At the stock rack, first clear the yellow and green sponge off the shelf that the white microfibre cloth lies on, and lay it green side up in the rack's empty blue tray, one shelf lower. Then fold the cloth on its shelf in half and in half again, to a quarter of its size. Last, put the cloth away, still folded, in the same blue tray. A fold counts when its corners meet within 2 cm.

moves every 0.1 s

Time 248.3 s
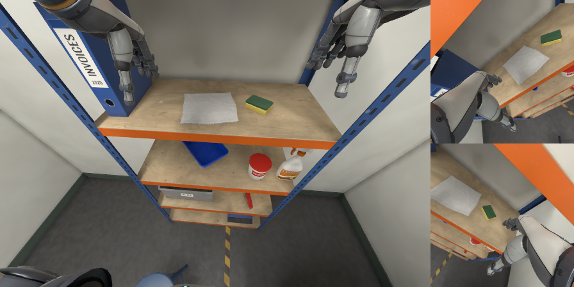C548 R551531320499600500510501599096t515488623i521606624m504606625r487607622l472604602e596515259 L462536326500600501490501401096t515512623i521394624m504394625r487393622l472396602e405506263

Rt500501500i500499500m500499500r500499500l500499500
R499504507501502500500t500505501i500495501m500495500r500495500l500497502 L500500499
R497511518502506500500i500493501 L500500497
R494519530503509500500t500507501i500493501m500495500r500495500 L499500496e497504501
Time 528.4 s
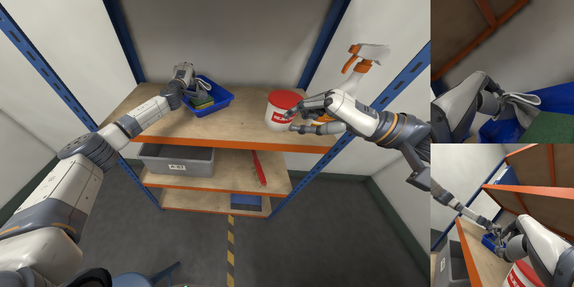C548 R544558318436564543447423535010t515529624i515564625m506543574r490540566l479539559e610534230 L474572412512558580491581442001t515468626i519448626m507455563r490457556l478458551e428567303

L498504495
L499502498498500500500
hold
hold
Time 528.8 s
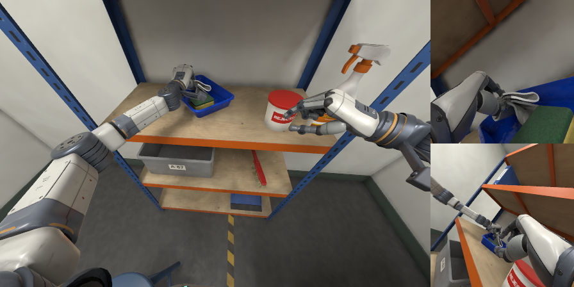C548 R544558318436564543447423535010t515529624i515564625m506543574r490540566l479539559e610534230 L473574410512562578491579439002t515468626i519448626m507455563r490457556l478458551e426566302

hold
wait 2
L502492503503500500500
L503485506505500499500
L504483508506500499500
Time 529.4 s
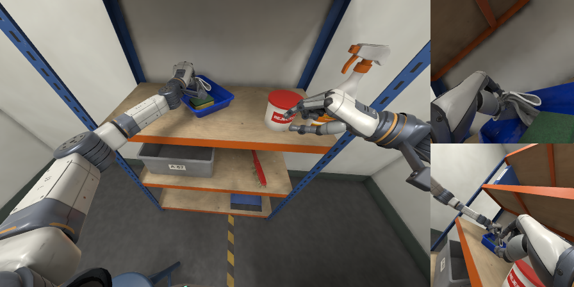C548 R544558318436564543447423535010t515529624i515564625m506543574r490540566l479539559e610534230 L474571411512559580491581442001t515468626i519448626m507455563r490457556l478458551e428566303

L505483508506500499500
L508487509506500499500
L511490510505500499500
L514495510504500499500
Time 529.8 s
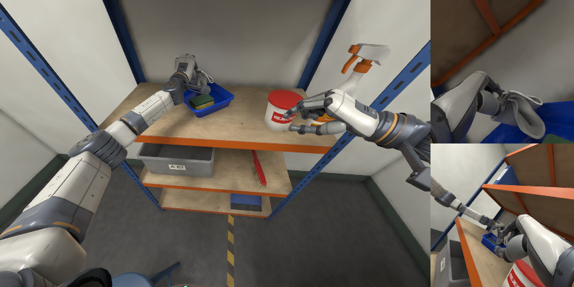C548 R544558318436564543447423535010t515529624i515564625m506543574r490540566l479539559e610534230 L477565415513552584492585449001t515468626i519448626m507455563r490457556l478458551e434567305

L515497510504500500500
L514500509504500500500
L513501508504500499500
L508505505
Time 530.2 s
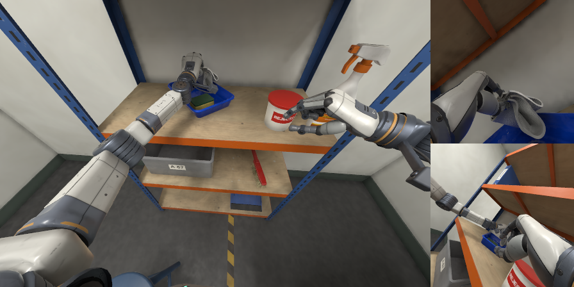C548 R544558318436564543447423535010t515529624i515564625m506543574r490540566l479539559e610534230 L484564419514547587493588453001t515468626i519448626m507455563r490457556l478458551e445568306

L504508502e507502500
L501510500
L501509500
L501506500
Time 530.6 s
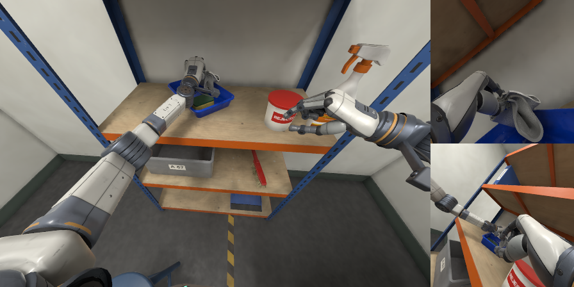C548 R545558318436564543447423535010t515529624i515564625m506543574r490540566l479539559e610534230 L485568420514547587493588454001t515468626i519448626m507455563r490457556l478458551e447570306

hold
hold
hold
hold
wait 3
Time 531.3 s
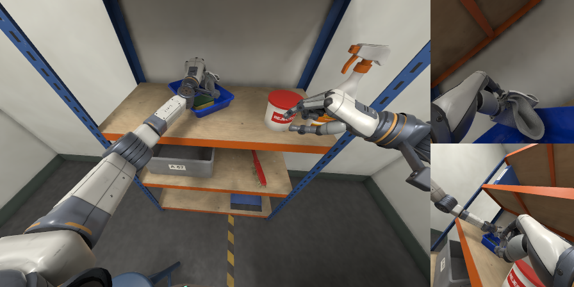C548 R544558318436564543447423535010t515529624i515564625m506543574r490540566l479539559e610534230 L485569420514547587493588454001t515468626i519448626m507455563r490457556l478458551e448570306

L496502498498500501500
L493504496495500501500
L492505495494500501500
L493505494494500501500
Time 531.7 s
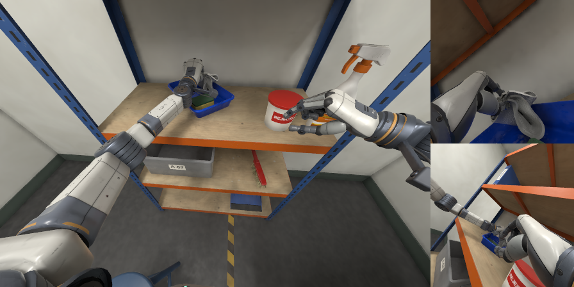C548 R545558318436564543447423535010t515529624i515564625m506543574r490540566l479539559e610534230 L483570419513552585492586449001t515468626i519448626m507455563r490457556l478458551e443569306

L492505493494500501500
L491505493494500501500
L491504493495500501500
L491505493495501501500
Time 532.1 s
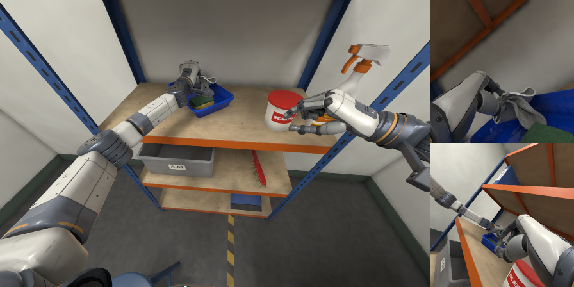C548 R544558318436564543447423535010t515529624i515564625m506543574r490540566l479539559e610534230 L479572415512558580491581442001t515468626i519448626m507455563r490457556l478458551e436567305

L491505493495501501500
L491504493495500501500
L491504493496500501500
L491505493496500501500
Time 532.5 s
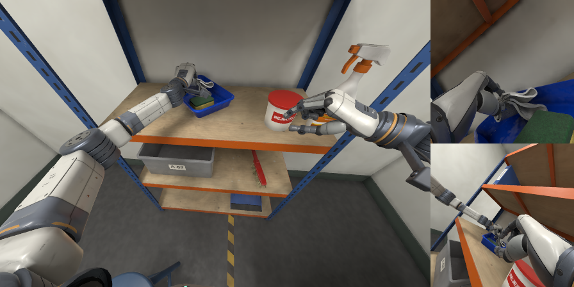C548 R544558318436564543447423535010t515529624i515564625m506543574r490540566l479539559e610534230 L475574412512564576490577437002t515468626i519448626m507455563r490457556l478458551e430565304

L491505493495500500500
L491503493495500501500
L494502496
hold
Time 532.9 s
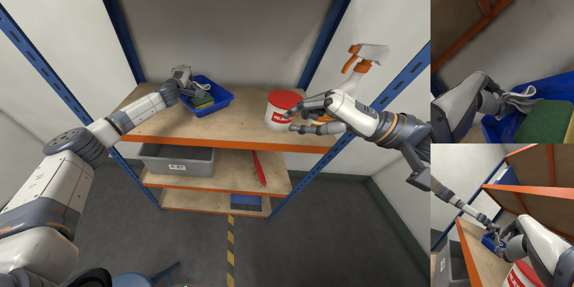C548 R545558318436564543447423535010t515529624i515564625m506543574r490540566l479539559e610534230 L471576410511568572489573433002t515468626i519448626m507455563r490457556l478458551e425563303

hold
hold
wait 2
L500502500498499500500
L500504499495497500500
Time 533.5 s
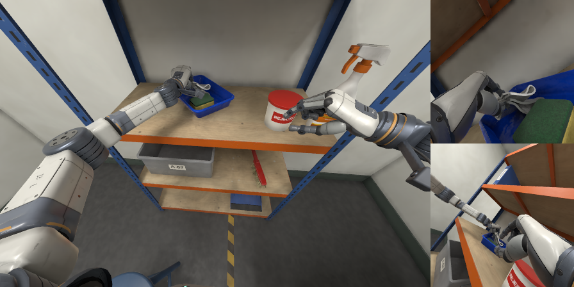C548 R544558318436564543447423535010t515529624i515564625m506543574r490540566l479539559e610534230 L471576410511569572490573432002t515468626i519448626m507455563r490457556l478458551e425563303

L500505499494496500500
L500505499495497501500
L500506499495497501500
L500506499494496501500
